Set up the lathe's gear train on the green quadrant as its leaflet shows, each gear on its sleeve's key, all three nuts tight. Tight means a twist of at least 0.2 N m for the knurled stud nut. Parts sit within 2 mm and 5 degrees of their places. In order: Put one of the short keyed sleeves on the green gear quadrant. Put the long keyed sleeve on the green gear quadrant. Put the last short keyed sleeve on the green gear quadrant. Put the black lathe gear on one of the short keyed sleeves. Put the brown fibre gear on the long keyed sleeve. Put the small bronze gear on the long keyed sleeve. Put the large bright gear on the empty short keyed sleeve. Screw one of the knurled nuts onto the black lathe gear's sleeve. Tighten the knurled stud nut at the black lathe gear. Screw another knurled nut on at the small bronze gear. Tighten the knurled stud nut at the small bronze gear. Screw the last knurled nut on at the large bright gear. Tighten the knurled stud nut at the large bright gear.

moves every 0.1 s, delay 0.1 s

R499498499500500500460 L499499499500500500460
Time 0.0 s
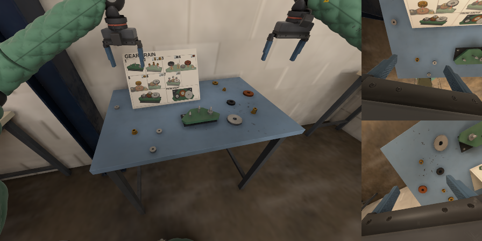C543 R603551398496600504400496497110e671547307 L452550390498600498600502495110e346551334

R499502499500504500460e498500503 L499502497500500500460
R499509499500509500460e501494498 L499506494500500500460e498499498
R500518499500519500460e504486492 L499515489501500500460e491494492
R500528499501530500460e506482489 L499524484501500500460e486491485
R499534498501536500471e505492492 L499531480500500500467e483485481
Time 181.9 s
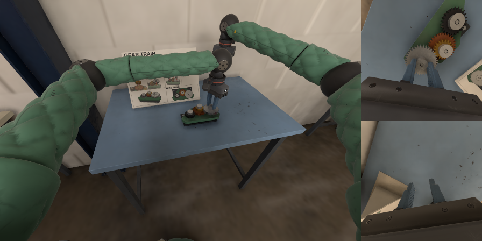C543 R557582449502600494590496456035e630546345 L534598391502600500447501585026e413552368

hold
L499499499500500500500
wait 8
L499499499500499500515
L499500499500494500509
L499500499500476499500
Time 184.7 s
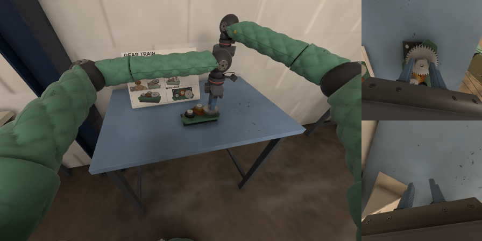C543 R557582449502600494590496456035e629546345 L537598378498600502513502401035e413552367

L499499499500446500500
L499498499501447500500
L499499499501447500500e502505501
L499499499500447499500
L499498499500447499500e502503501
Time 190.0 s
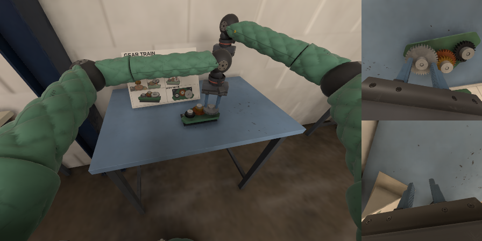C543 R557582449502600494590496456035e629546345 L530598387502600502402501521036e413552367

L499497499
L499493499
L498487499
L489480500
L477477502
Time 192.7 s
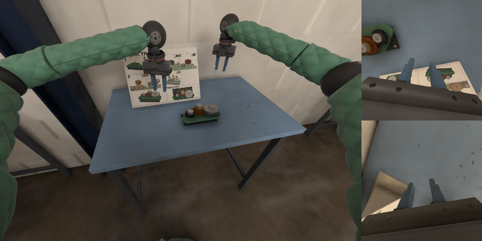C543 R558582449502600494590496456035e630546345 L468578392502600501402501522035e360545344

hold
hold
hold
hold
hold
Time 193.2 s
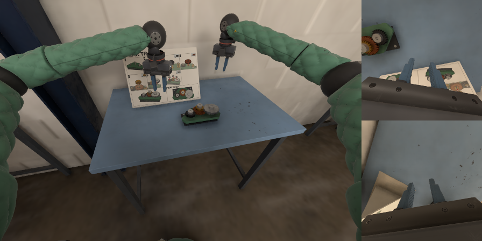C543 R558582449502600494590496456035e630546345 L468578392502600501402501522035e360545344

hold
hold
hold
hold
hold
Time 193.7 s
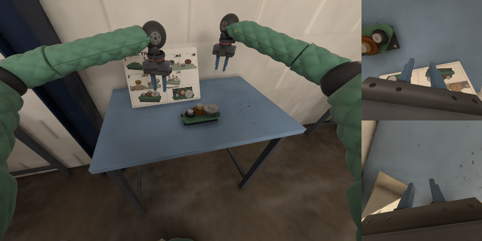C543 R558582449502600494590496456035e630546345 L468578392502600501402501522035e360545344

done
